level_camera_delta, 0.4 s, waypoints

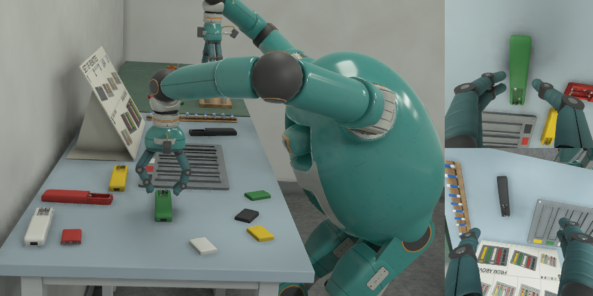R -21 307 1851, 0 100 0, 27 0 -96, 126, tips 0 -75 146, 12 74 147, -12 74 147. L -106 482 1260, 0 100 0, -99 0 -11, 43, tips 0 31 145, 12 -29 146, -12 -29 146. Base. Camera 537, 2 29 96, 100 -6 0

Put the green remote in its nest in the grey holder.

R500500500 L500506500500500500506t500503500i500497500m500497500
